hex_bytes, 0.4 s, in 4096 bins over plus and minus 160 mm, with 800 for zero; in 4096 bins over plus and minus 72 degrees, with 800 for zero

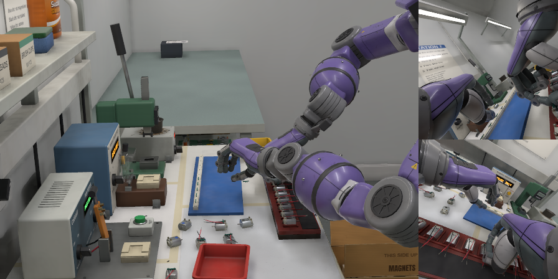R 147 534 1418, -6 99 -12, -99 -4 15, 0, tips 18 40 107, 20 52 108, 7 44 67, -10 41 60. L 41 487 1382, -45 73 51, 44 68 -59, 10, tips 15 -34 124, 21 -59 126, 4 -59 125, -12 -60 122. Base. Camera 570, -1 28 96, 100 3 0

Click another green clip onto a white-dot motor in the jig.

7FE7FF81B800800800FEB800800800800800800800800800800800800800800800800800800E46800800800800800800800800800800800800800800800
